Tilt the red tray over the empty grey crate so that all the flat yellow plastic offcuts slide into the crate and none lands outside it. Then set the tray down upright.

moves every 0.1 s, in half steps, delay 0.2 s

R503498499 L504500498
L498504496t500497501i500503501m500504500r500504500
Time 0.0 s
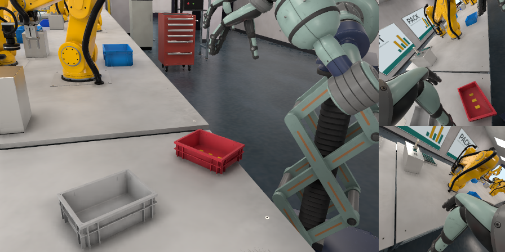C524 R532534571500600500412500547096t515488623i521606624m504606625r487607622e600489629 L534540468500600500588500453096t515512623i521394624m504394625r487393622e595547407

L489516496t500493501i500507501m500507500r500507500
L480532495502502504500t500490501i500510501m500510500r500510500
L475550492503506506500t500489500i500510500m500510500r500510500
L476568493505508507500t500490500i500510500m500511500r500511500
L480586498506510510500t500490500i500510500m500511500r500511500
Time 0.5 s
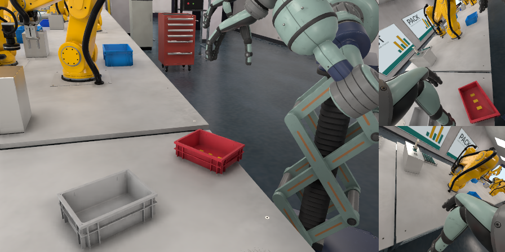C524 R532534571500600500412500547096t515488623i521606624m504606625r487607622e600489629 L529547468498600501588502452082t515501624i521405626m504404625r488404622e599550408

L494596503506512513500t500494500i500504500m500505500r500505500e551538509
L510598506508514514500t500494500i500504500m500505500r500505500e564544514
L525596508508514514500t500495500m500501500e570548522
L533596510510514515500t501482498i500510499m500506499r500503500e574550532
L539592513510514515500t500499500i500502500m500502500
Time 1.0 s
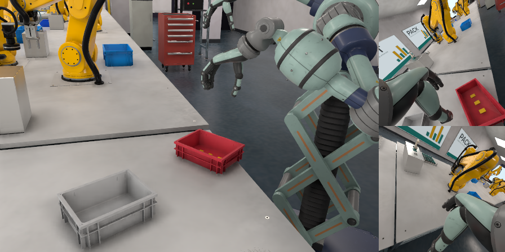C524 R532534571500600500412500547096t515488623i521606624m504606625r487607622e600489629 L528572469488599508581514443060t515490624i521415626m504415625r488415622e618564412

L541592512508514514500
L542592511508514514500
L541594510508514514500
L538586510509514512500
L534574506506512510500
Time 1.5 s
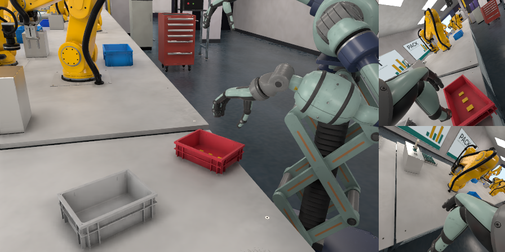C524 R532534571500600500412500547096t515488623i521606624m504606625r487607622e600489629 L538596473477596517570528435056t515488624i521417626m504417625r488416622e643573424

L527560502503508506500
L518544501
L509526501
L505510499
hold
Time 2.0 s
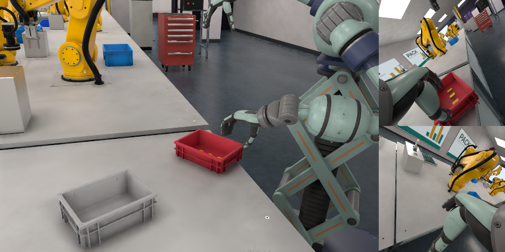C524 R532534571500600500412500547096t515488623i521606624m504606625r487607622e600489629 L543611475474594522565534432057t515489624i521417626m504417625r488416622e652575430

hold
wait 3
L505500496
hold
hold
hold
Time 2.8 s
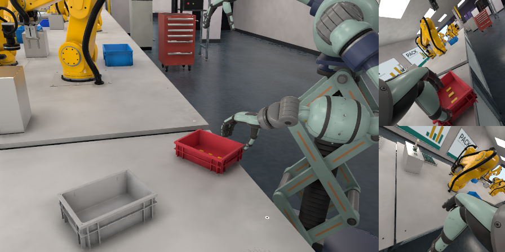C524 R532534571500600500412500547096t515488623i521606624m504606625r487607622e600489629 L544611474474594522565534432057t515489624i521417626m504417625r488416622e652575430

L502514497t500497500i500504500m500504500r500504500
L499530497t500496500i500505500m500505500r500505500
L496546500502498501500t500496500i500505500m500505500r500505500
L492556502t500496500i500505500m500505500r500505500
L493560505t500496500i500505500m500505500r500505500
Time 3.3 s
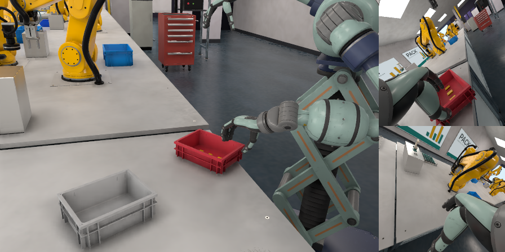C524 R532534571500600500412500547096t515488623i521606624m504606625r487607622e600489629 L543616474473594522565534432049t515485624i521422626m504422625r488421622e652576431

L494556503t500496500i500506500m500505500r500505500
L497544501t500496500i500506500m500505500r500505500
L500532500t500496500i500506500m500505500r500505500
L502518501t500496500i500506500m500505500r500505500
Lt500496500i500506500m500505500r500505500
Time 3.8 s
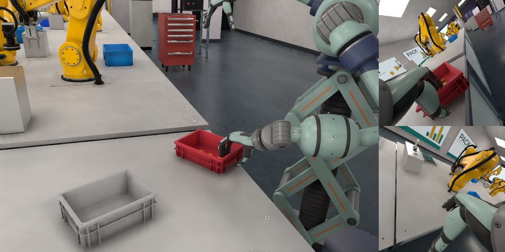C524 R532534571500600500412500547096t515488623i521606624m504606625r487607622e600489629 L541629475473594522565534433034t515480624i521431626m504430625r488429622e649581434

Lt500495500i500506500m500505500r500505500
Lt500495500i500506500m500505500r500505500
Lt500495500i500506500m500505500r500505500
Lt500495500i500506500m500505500r500505500
Lt500495500i500501500m500505500r500505500
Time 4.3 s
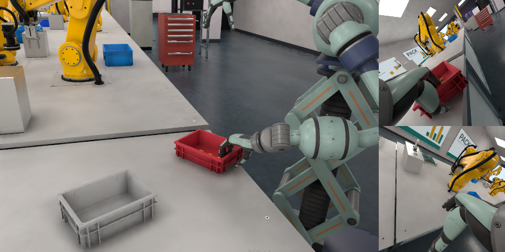C524 R532534571500600500412500547096t515488623i521606624m504606625r487607622e600489629 L541630476473594522566534433019t515473625i521440626m504438625r488437622e649581435

Lt499495500i500500499m500505500r500505500
Lt499495500m500505500r500505500
Lt500495500m500505500r500505500
Lt500495500m500506500r500505500
Lt500495500m500500499r500504500
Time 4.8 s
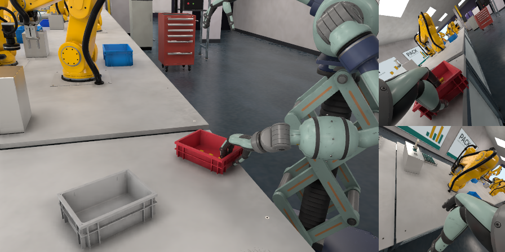C524 R532534571500600500412500547096t515488623i521606624m504606625r487607622e600489629 L541630476473594522566534433007t515465625i521441625m504445626r488445622e649581435

Lt500495500i500499500
Lt500498499m500502499r500502500
Lt502484493i500508497m500507498r500503499
Lt504470485i499517494m500512496r501506497
Lt505462478i499521491m501514493r501507496
Lt505464479r501506497
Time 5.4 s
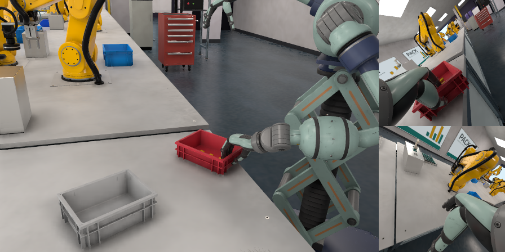C524 R532534571500600500412500547096t515488623i521606624m504606625r487607622e600489629 L541630476473594522565534433000t515459624i521444624m504447625r487448622e649581435

L504496498i500520490m502513493r501504498
L502484497i503522489r500501500
L502470497t503466480r500501500
L500450496499504502500t500466480i498522489
L496434491499508502500r501503499
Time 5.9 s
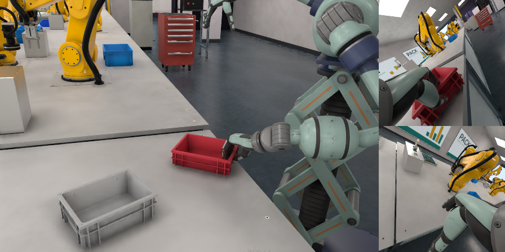C524 R532534571500600500412500547096t515488623i521606624m504606625r487607622e600489629 L541628475473594522566534433000t519457623i522444625m507449625r488453620e649580434

L483420478498514503500e451486460
L471416467497518505500
L455426451497522505500
L443442435498520503500t499466480m498513492r500503498
L436462423499516502500
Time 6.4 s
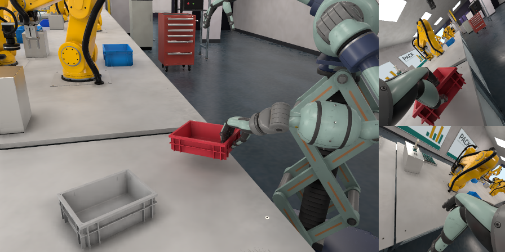C524 R532534571500600500412500547096t515488623i521606624m504606625r487607622e600489629 L536610470474594522557534425000t519457623i520444625m507449625r489454620e640574424

L434476422497512501500
L432482421493510500500t499467481m500512493r501503498
L432480421490508501500
L438482427490506501500
L448484438490506501500
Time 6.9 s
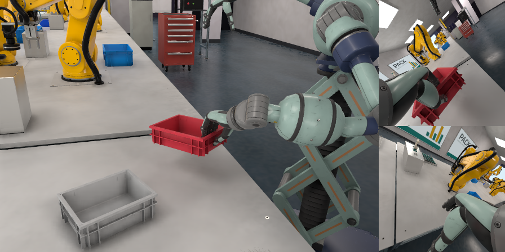C524 R532534571500600500412500547096t515488623i521606624m504606625r487607622e600489629 L519602451476595522546531417000t518457623i520444625m507449625r488454620e619569415

L462488450t497467481m497514492
L473492463497504501500
L488496481
Lm501512493
hold
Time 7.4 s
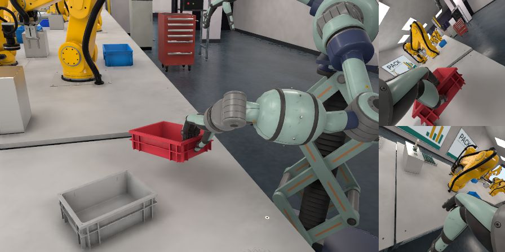C524 R532534571500600500412500547096t515488623i521606624m504606625r487607622e600489629 L507599437477596517542526413000t518457623i520444625m504450625r489454619e607565413

hold
Lt497468481i500523488m503510494
hold
hold
L503498502
Lt496468482i500523488
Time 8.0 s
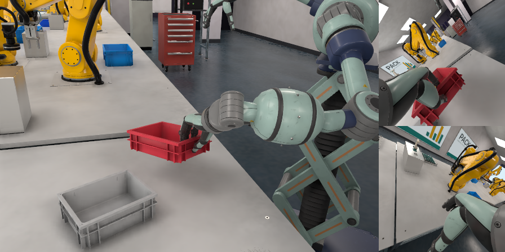C524 R532534571500600500412500547096t515488623i521606624m504606625r487607622e600489629 L507599437477596517542526413000t517457623i519444625m502450625r489454619e607565413

hold
hold
L492490482495500501500e473480491
L483480462490498501500e461468487
L472468444484496500500t495468482i498522489m503512493r501505497
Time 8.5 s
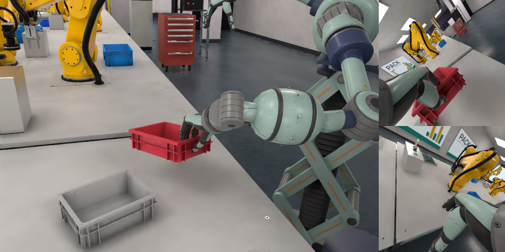C524 R532534571500600500412500547096t515488623i521606624m504606625r487607622e600489629 L507600437477596517542525413000t517457623i521444625m502450625r488453620e607564412

L466460432478496501500
L457450422472496500500
L452444416469496501500
L447442416465496500500
L447446420462496501500e426418496
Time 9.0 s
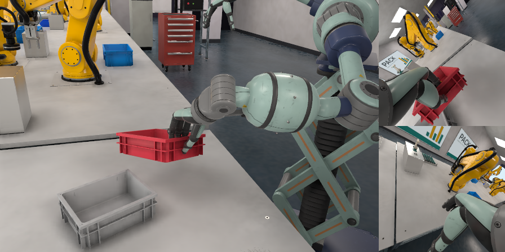C524 R532534571500600500412500547096t515488623i521606624m504606625r487607622e600489629 L497590419477597497545508411000t518458623i523444625m507449625r489453620e596552409

L449448429460498505500
L453450433459498506500t493468482i497520490
L462456441461498507500
L466460448461498507500
L471468455460498509500i498522489
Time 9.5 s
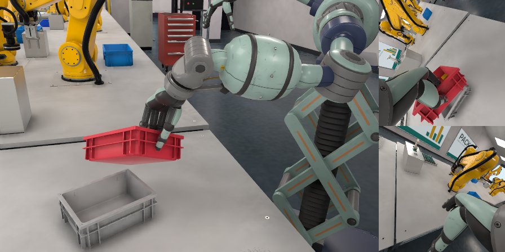C524 R532534571500600500412500547096t515488623i521606624m504606625r487607622e600489629 L483577399476590464547479414000t518458623i521444625m507449625r489453620e583537409

L473472463461500512500
L477478473461502515500
L480482479463502516500t494468482i497520490r501507496
L487488486462502517500
L493492489464502518500
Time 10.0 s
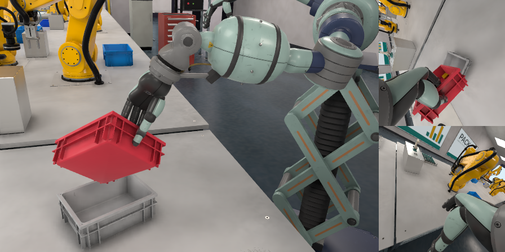C524 R532534571500600500412500547096t515488623i521606624m504606625r487607622e600489629 L474570387468570436551455427000t518458623i523445624m507449626r489452620e581534409

L497496494466504519500e509498496
L499502497466504519500
L505508503465504521500
L508510509466504522500
L513514517466504522500i498520489m498514491r500506496
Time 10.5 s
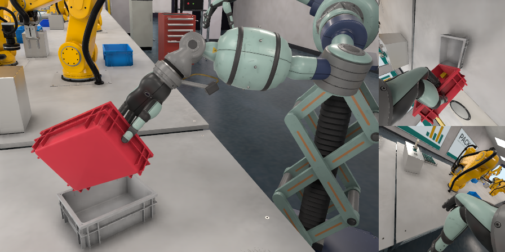C524 R532534571500600500412500547096t515488623i521606624m504606625r487607622e600489629 L472568384458539418558442443000t517458623i521445624m507449626r489452620e588539407

L518516524466506522500
L521518531466506522500
L525520533467504520500i497517492m501512493r501508496
L525522533466502522500
L522526534465502521500
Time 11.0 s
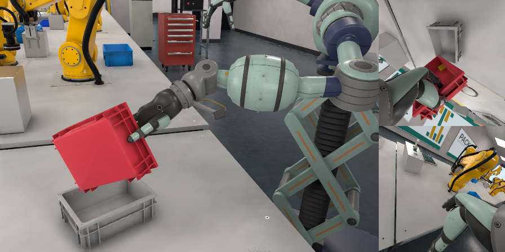C524 R532534571500600500412500547096t515488623i521606624m504606625r487607622e600489629 L475571390450504413567439458000t516460624i523447623m503450625r488452620e597548407

L519526534465502521500i499519490r503509495
L518524533464500518500e482540522
L518522533464498518500r501507496e474538524
L518518533464498518500i498517491r499504497
L517520531468498516500
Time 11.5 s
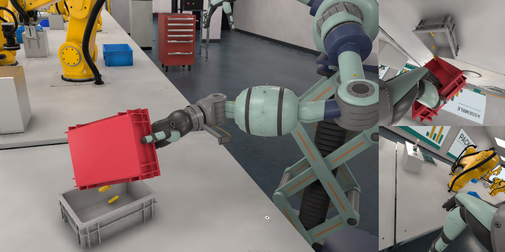C524 R532534571500600500412500547096t515488623i521606624m504606625r487607622e600489629 L479577399452468418577441477000t516460624i522447624m503450625r490453619e599559411

L514516527471498513500t497466481r501507496
L512512519478498510500i501520490r501506497
L511510513484500507500
L506504506493500505500
L504500500
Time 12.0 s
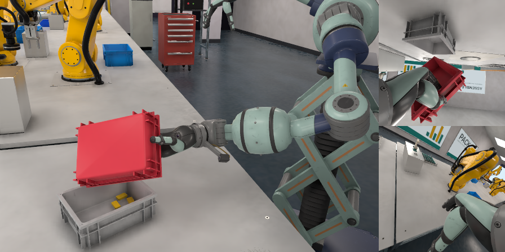C524 R532534571500600500412500547096t515488623i521606624m504606625r487607622e600489629 L482581406459444429584447493000t515459624i519446624m502450625r488453619e598567416

hold
hold
hold
L505498499499500502500
L504496498
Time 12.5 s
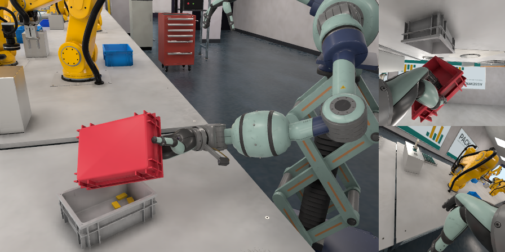C524 R532534571500600500412500547096t515488623i521606624m504606625r487607622e600489629 L483582407459442430585448494000t515459624i520446624m502450625r488453619e598567416

L504492498505500499500
L503486499512500495500
L506478501519500495500
L508470502525500493500
L510464506529502489500i500519490m503513492
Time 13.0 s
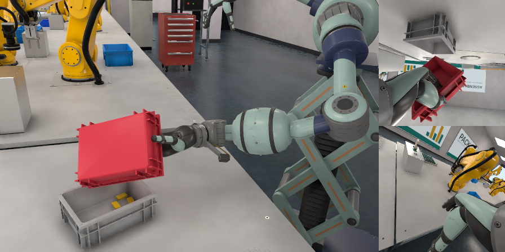C524 R532534571500600500412500547096t515488623i521606624m504606625r487607622e600489629 L483580407458448426584446490000t515459624i520446624m502450625r488453619e599566415

L513460510533502487500
L517460515536500486500
L519460518539496485500
L521464524537494484500
L521468528535494483500
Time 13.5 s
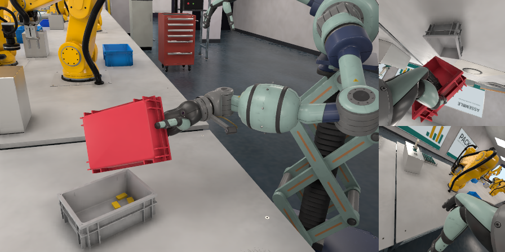C524 R532534571500600500412500547096t515488623i521606624m504606625r487607622e600489629 L486571410453478414577441473000t515459624i519446623m505450625r488453619e602560411

L523476532535494483500e460476497
L522478534535492483500
L524478535533490482500
L526478536533490482500
L527480537534492485500
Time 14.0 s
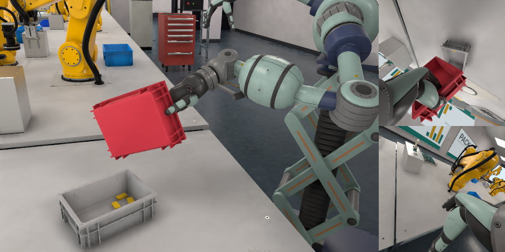C524 R532534571500600500412500547096t515488623i521606624m504606625r487607622e600489629 L491566418458513410569440459000t515459624i519446623m505450625r488453619e598557411

L530482536534492485500
L532486537535492483500r501507496
L531490539535492483500
L531496539537492484500
L531500539536492486500
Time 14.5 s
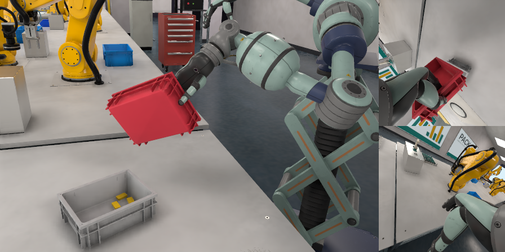C524 R532534571500600500412500547096t515488623i521606624m504606625r487607622e600489629 L499564429469545417563444446000t515459624i519446624m505450625r487453619e591557412

L535506539538494487500r502508496
L539510541538496490500
L542516543538498490500
L544520544539498493500r503508495
L547526546538498494500e512526512
